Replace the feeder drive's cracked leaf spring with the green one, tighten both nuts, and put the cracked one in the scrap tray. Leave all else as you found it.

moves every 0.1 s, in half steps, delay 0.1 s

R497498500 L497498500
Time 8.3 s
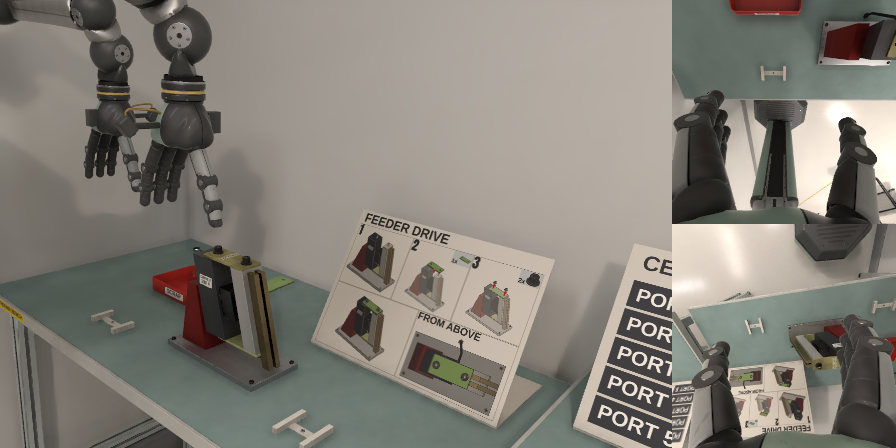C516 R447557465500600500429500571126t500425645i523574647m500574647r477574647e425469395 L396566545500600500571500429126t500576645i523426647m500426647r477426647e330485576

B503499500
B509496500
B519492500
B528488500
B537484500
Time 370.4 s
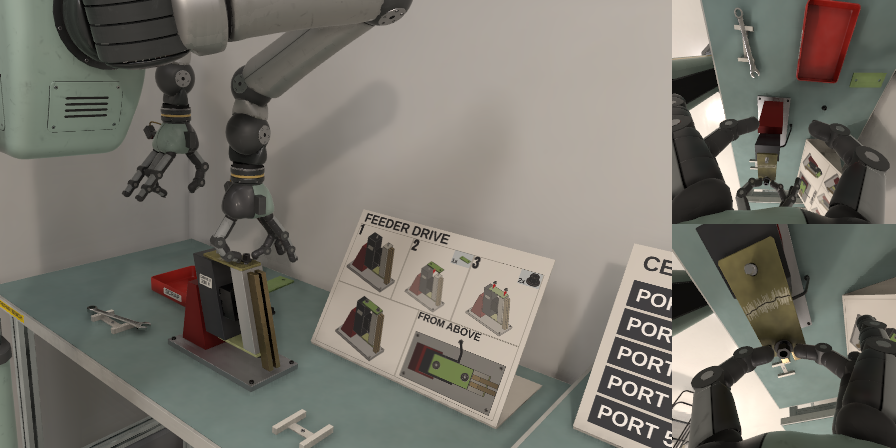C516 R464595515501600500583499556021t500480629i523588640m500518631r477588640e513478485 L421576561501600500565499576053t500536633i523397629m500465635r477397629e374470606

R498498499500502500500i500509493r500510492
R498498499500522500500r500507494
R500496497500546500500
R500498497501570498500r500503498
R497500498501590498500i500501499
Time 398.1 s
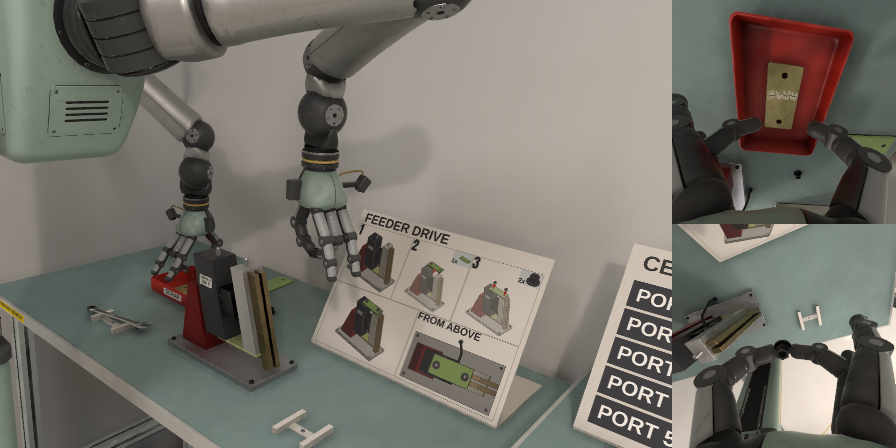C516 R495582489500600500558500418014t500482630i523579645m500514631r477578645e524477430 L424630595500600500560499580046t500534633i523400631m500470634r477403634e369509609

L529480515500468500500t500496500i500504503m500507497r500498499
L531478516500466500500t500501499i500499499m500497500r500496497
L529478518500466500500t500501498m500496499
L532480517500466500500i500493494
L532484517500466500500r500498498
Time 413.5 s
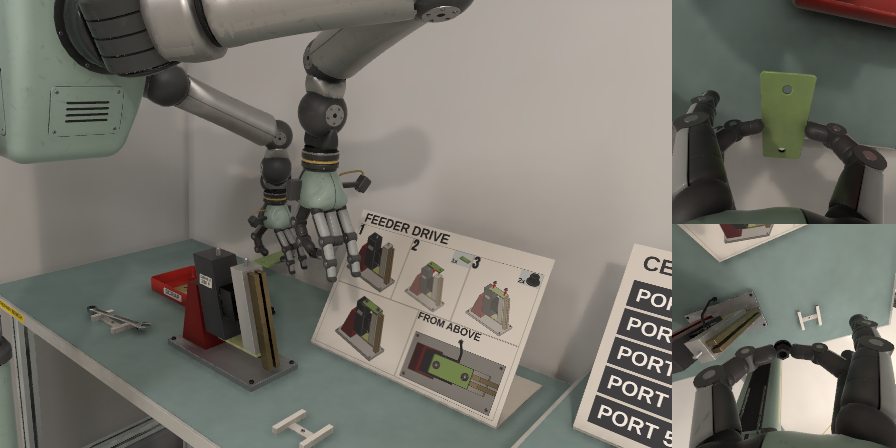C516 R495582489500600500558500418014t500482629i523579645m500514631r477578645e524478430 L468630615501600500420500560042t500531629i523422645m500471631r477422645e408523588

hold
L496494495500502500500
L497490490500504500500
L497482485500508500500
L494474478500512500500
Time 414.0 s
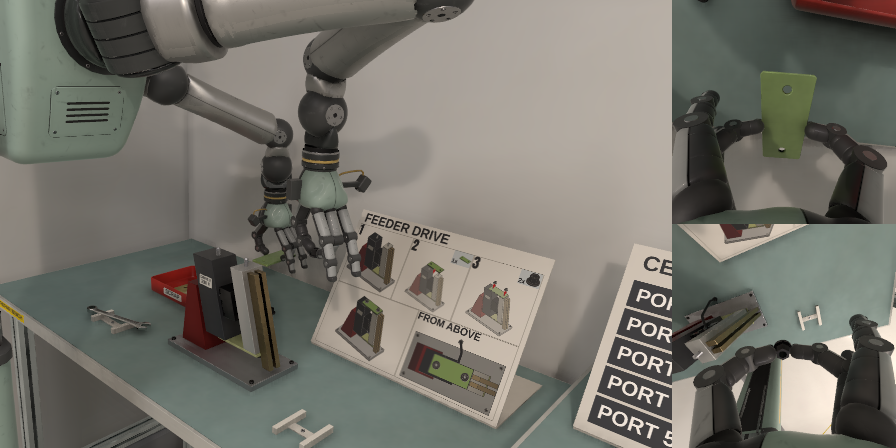C516 R495582489500600500558500418014t500482629i523579645m500514631r477578645e524478430 L468628614501600500421500562042t500531629i523422645m500471631r477422645e407522589

L494468472500518500500
L496466466500522500500
L497464465500524500500
L497464462499524502500
L497466462499522502500e501474506
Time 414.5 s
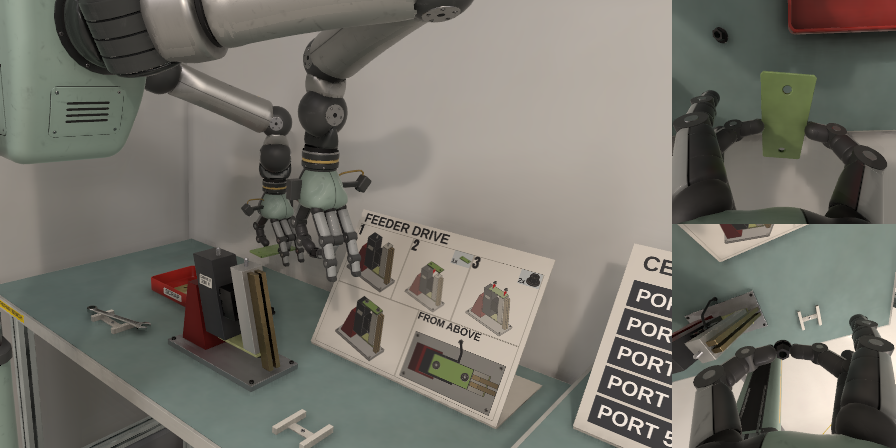C516 R495582489500600500558500418014t500482629i523579645m500514631r477578645e524478430 L468620606500600500434500575042t500531629i523422645m500471631r477422645e402517594

L498466460500522500500
L496466459500522500500
L495466461500522500500
L497464462500524500500
L497464462499524502500
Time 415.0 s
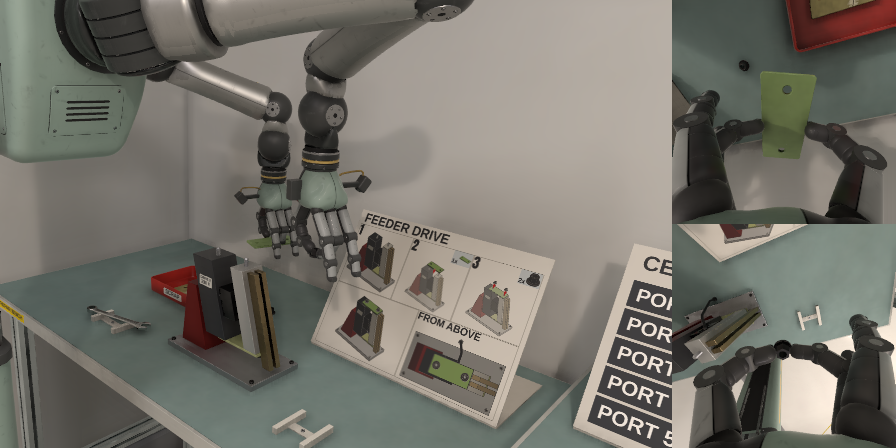C516 R495582489500600500558500418014t500482629i523579645m500514631r477578645e524478430 L468611596500600501451500587042t500531629i523422645m500471631r477422645e400511597

L499464462499524502500
L503462460500524500500
L501462460500524500500e512466497
L499464459500524500500e516456495
L498464460500524500500e515454494
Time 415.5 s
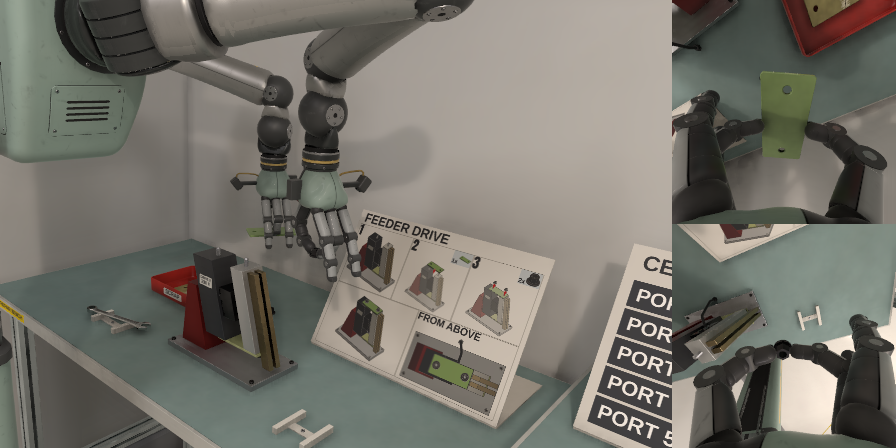C516 R495582489500600500558500418014t500482629i523579645m500514631r477578645e524478430 L469602585500600501473499596042t500531629i523422645m500471631r477422645e401504598

L495466461500524500500e513456493
L493468459499524502500
L495470458499524502500
L496474456500524500500e513472490
L498472458498522499500e515460487
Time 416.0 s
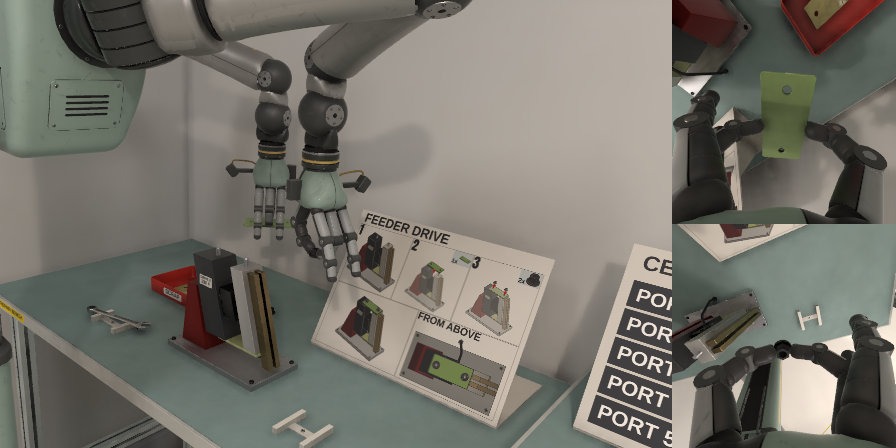C516 R495582489500600500558500418014t500482629i523579645m500514631r477578645e524477430 L468593574500600501495499600042t500531629i523422645m500471631r477422645e404494596

L494476455499524502500
L496480454500524500500
L493488454500522500500
L493488454498522499500
L491490453498522499500
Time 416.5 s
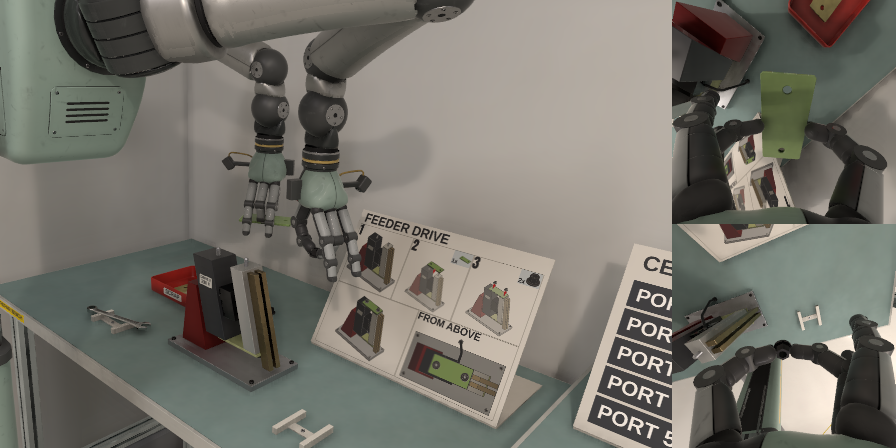C516 R495582489500600500558500418014t500482629i523579645m500514631r477578645e524478430 L468589562500600501517499599042t500531629i523422645m500471631r477422645e408487593

L492490451500522500500
L492490448500524500500
L491490450500524500500
L488490450500522500500e519488482
L485490451500522500500
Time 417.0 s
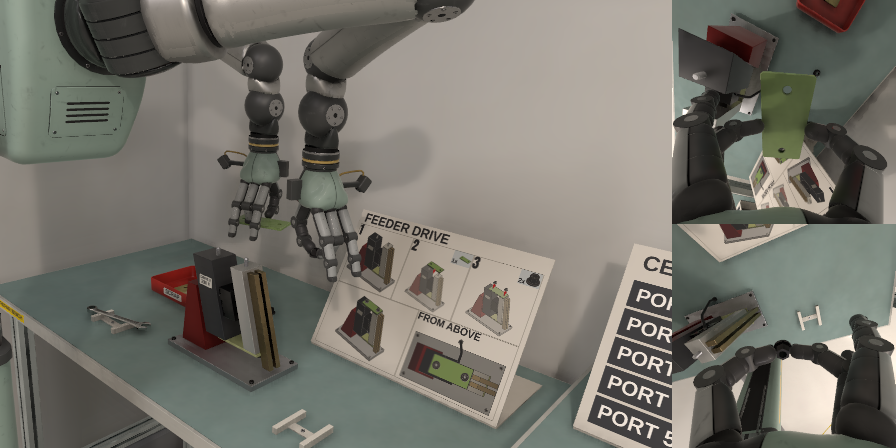C516 R495582489500600500558500418014t500482629i523579645m500514631r477578645e524478430 L466586548500600501538500592042t500531629i523422645m500471631r477422645e412485589

L484492452500522500500
L481496452500522500500
L478498453500518500500
L478500450499516502500
L476500449497514500500
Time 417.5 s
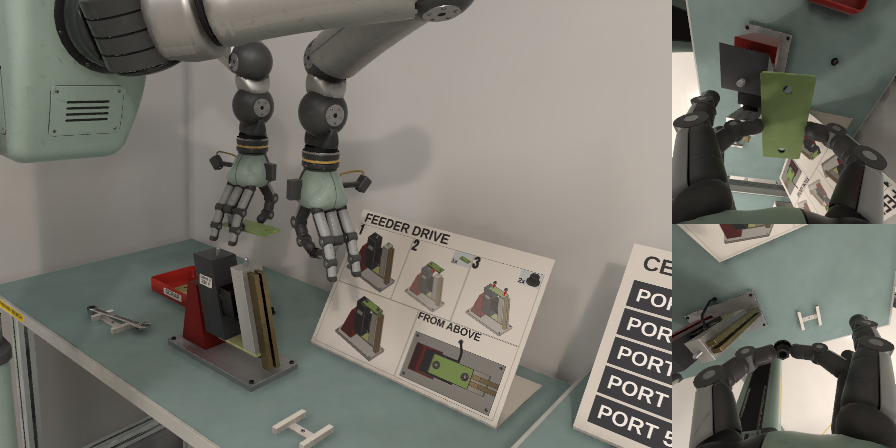C516 R495582489500600500558500418014t500482629i523579645m500514631r477578645e524477430 L462585535500600501555499583042t500531629i523422645m500471631r477422645e417483585

L475500448498512499500
L476502456500512500500
L477504464500512500500
L480512477500508500500t500493498m500512495
L483518487500504500500
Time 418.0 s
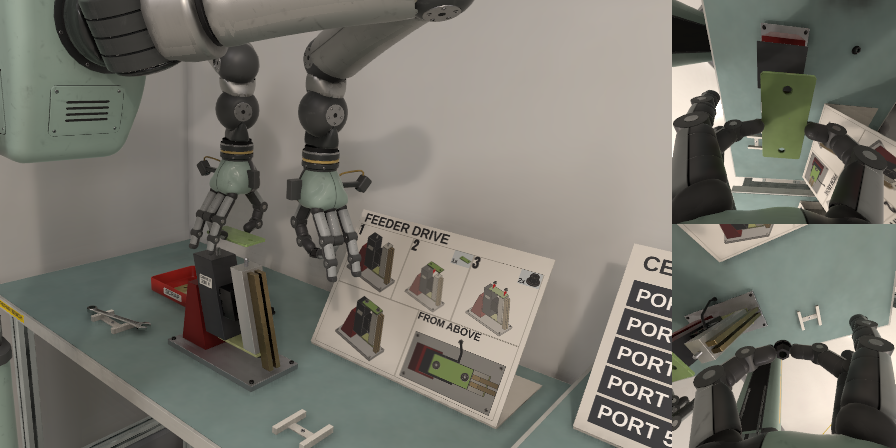C516 R495582489500600500558500418014t500482629i523579645m500514631r477578645e524477430 L457586523500600500565500576042t500531629i523422645m500471631r477422645e422485580

L489518494
L492512497
hold
L497500500
Le501494498
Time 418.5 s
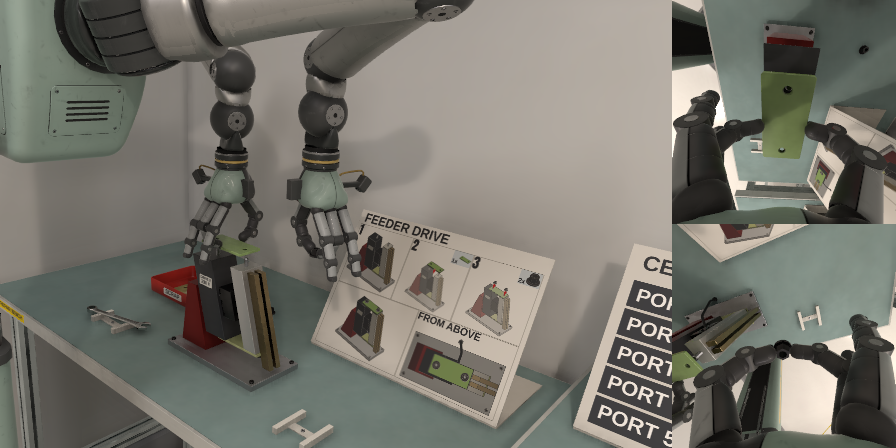C516 R495582489500600500558500418014t500482629i523579645m500514631r477578645e524477430 L455590522500600500565500576042t500531629i523422645m500472631r477422645e423487579

hold
L497498500
hold
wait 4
L498498503
hold
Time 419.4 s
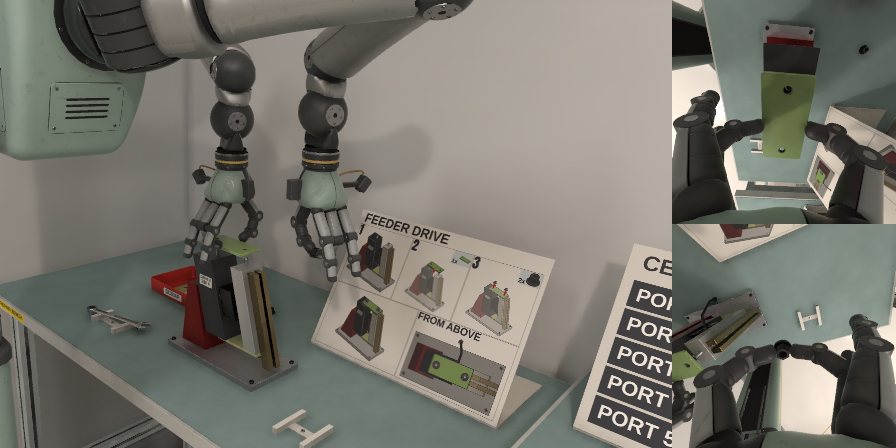C516 R495582489500600500558500418014t500482629i523579645m500514631r477578645e524477430 L455590522500600500565500576042t500531629i523422645m500472631r477422645e423487579

hold
hold
L498500499
L498504499
L497508500500502500500
L498508499
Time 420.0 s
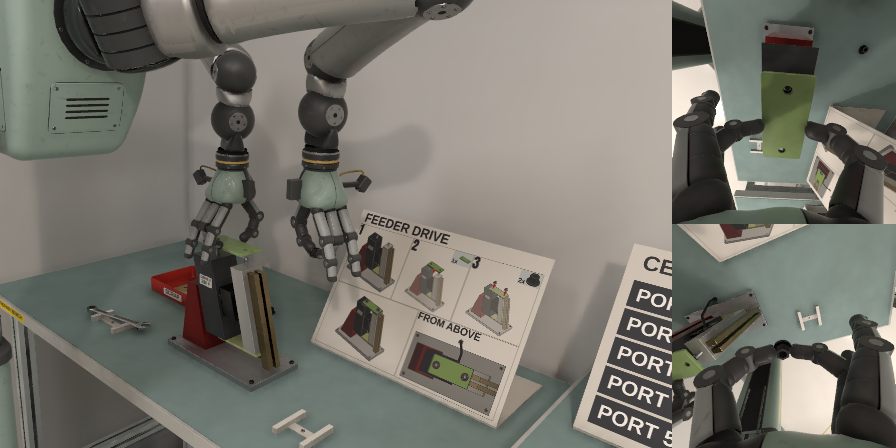C516 R495582489500600500558500418014t500482629i523579645m500514631r477578645e524477430 L455591522500600500565500576042t500531629i523422645m500472631r477422645e423487579

L498506499
L498506499
L498504499
hold
hold
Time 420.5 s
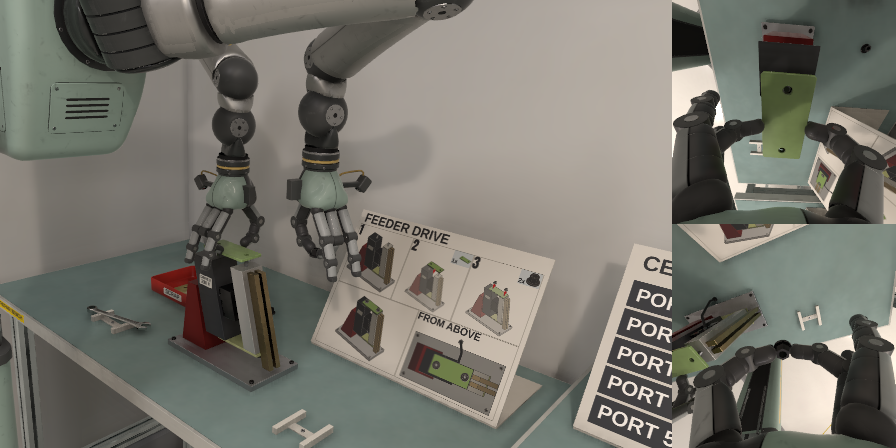C516 R495582489500600500558500418014t500482629i523579645m500514631r477578645e524477430 L456593522500600500566500575042t500531629i523422645m500472631r477422645e423488579

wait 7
L497498498
hold
hold
L497500500
L497502500
L498502499
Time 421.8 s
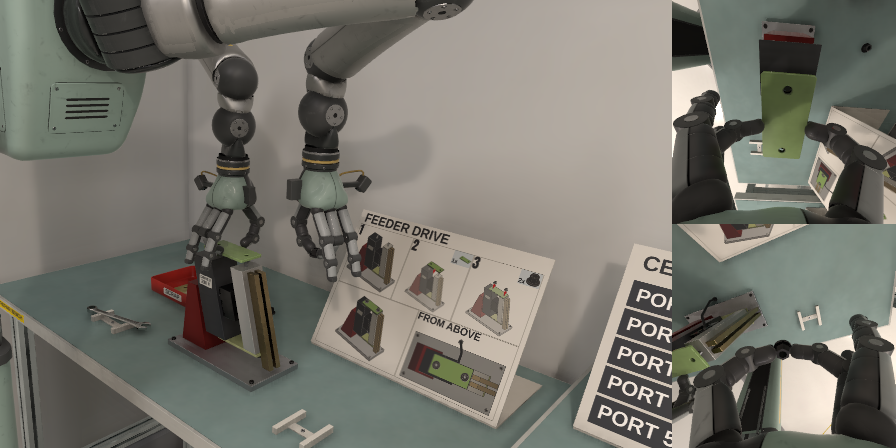C516 R495582489500600500558500418014t500482629i523579645m500514631r477578645e524477430 L456593522500600500566500575042t500531629i523422645m500472631r477422645e423488579

L498502499
L498502499
L497498500
hold
hold
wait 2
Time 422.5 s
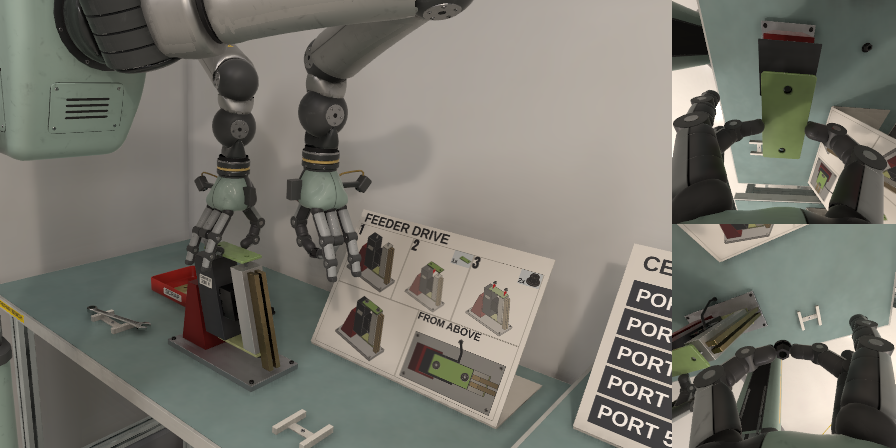C516 R495582489500600500558500418014t500482629i523579645m500514631r477578645e524477430 L456593522500600500566500575042t500532630i523422645m500472631r477422645e424489578

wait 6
L497500500
hold
L497502500
L496504499
hold
L496502502
L496502502
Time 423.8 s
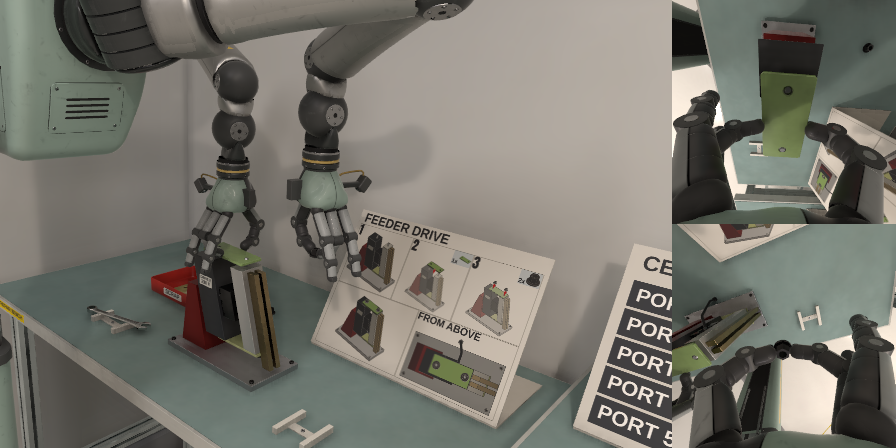C516 R495582489500600500558500418014t500482629i523579645m500514631r477578645e524477430 L456594522500600500566500575042t500532630i523422645m500472631r477422645e424489578

hold
L497502500
L497506500
L497506500
L497504500
